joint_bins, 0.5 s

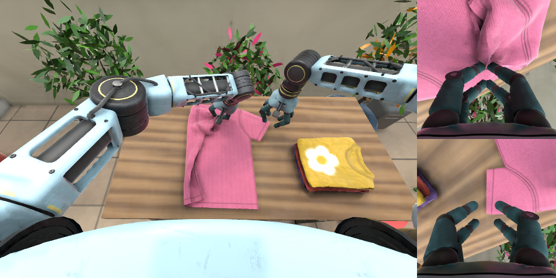R joints 96 51 -111 98 91 -72 -12, 490 -242 71, 0 0 -100, 53 85 1, 27, tips 18 -22 131, 19 22 131, -19 22 131, -19 -22 131. L joints 80 -8 -103 57 64 -80 -40, 551 -42 38, 33 22 -92, 31 89 33, 0, tips 19 7 132, 19 -8 132, -19 -5 131, -19 5 131. Torso joints 665. Base. Head 0 60. Camera 121 -2 568, 49 0 -87, 0 -100 0

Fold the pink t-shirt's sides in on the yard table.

128 128 128 128 128 128 128 62 128 128 128 128 128 128 128 128 128 128 128 128 126 121 127 118 128 127 125 0 128 130 130 128 125 131 128 125 131 128 131 131 128 128 128 128 128 128
